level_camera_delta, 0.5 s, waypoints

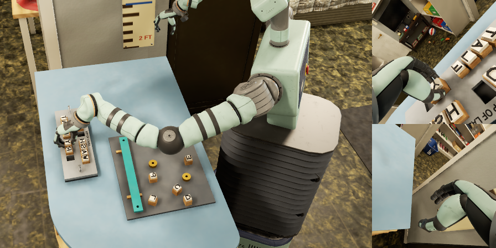R -1 1145 1629, 0 100 -1, -95 0 31, 47, tips 12 10 104, 17 70 105, 4 69 105. L -321 1264 1093, 0 100 0, 97 0 26, 20, tips 12 -23 104, 17 -56 105, 3 -56 105. Base. Camera 1308, 5 72 69, 100 -8 0

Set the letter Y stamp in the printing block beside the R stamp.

R500500500500500500499t500500500i500499500m500500500 L500502500500500500486t502481494i500511496m500507497 B500500500
